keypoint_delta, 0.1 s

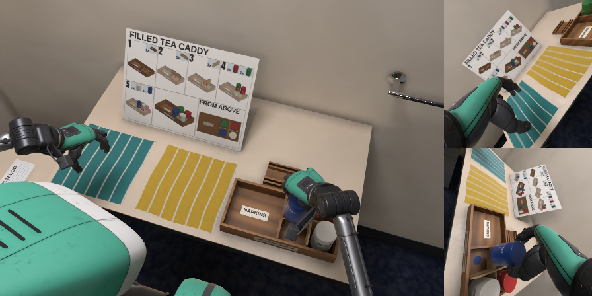R 189 897 463, 21 97 16, -57 -1 82, 51, tips 16 12 124, 24 79 125, 6 79 126, -10 43 56, -22 42 51. L -345 889 583, 0 100 1, -63 0 -77, 70, tips 15 -4 125, 24 -89 125, 6 -89 126, -10 -41 66, -22 -39 60. Base. Camera 1072, 0 82 57, 100 0 0

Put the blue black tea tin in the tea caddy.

R502504483492500511509501488t501515498i499493499m500493499r500500500l501500500 L500500500503500504497500497t500500500i500500500m500500500r500500499l500500500 B500500500
